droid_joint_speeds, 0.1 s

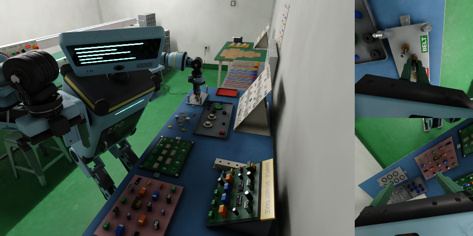R joints 29 123 32 104 130 -105 30, 378 -395 345, 0 0 -100, 0 100 0, 110. L joints 113 138 -88 114 -86 84 -119, 121 647 58, 0 0 -100, -100 8 0, 14. Torso joints 330. Base. Camera 843 -562 682, -51 69 -51, 81 58 -2

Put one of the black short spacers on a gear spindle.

[0.04, 0.03, 0.03, -0.07, 0.03, -0.05, -0.02, 0.00, -0.08, 0.02, 0.02, 0.01, 0.05, -0.09, -0.01, 1.00, -0.029, 0.000, 0.000, 0.00]
